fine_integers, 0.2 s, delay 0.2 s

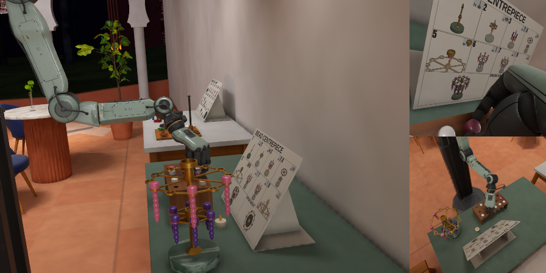R 613 -67 137, 2 -2 -100, 70 -72 2, 9, tips 20 36 148, 21 75 149, 8 53 78, -13 50 69. Camera 400 -1418 594, 17 96 -23, 98 -19 -5
61282,-6660,13720,28910,11716,127,862,1972,3645,14820,2087,7505,14944,829,5328,7796,-1333,5041,6929

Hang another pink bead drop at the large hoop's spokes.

61316,-6702,15234,28894,11705,113,0,1971,4139,14719,2088,7115,14835,824,5286,7855,-1331,5064,6879
